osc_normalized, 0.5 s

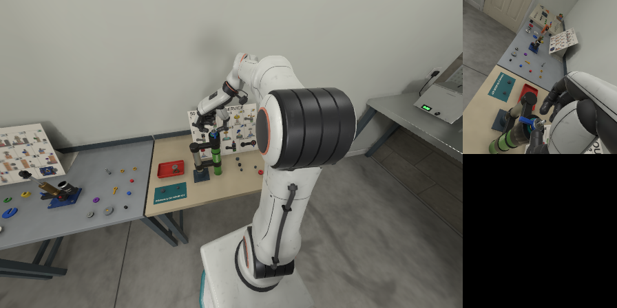R 552 -10 1070, 1 0 -100, 36 93 0, 19, tips 24 38 155, 25 94 157, 9 62 105, -14 58 91, -31 56 82. Base. Head -23 48. Camera 14 125 1521, 62 -26 -74, -39 -92 0

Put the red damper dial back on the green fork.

[-0.001, 0.001, 0.176, 0.000, 0.000, 0.000, 0.73, 0.000, 0.000, 0.000, 0.000, 0.000, 0.000, -0.006, 0.000, 0.005, 0.000, -0.008, 0.006, -0.003, -0.007, 0.013, 0.000, 0.000, 0.000, 0.000, 0.000]
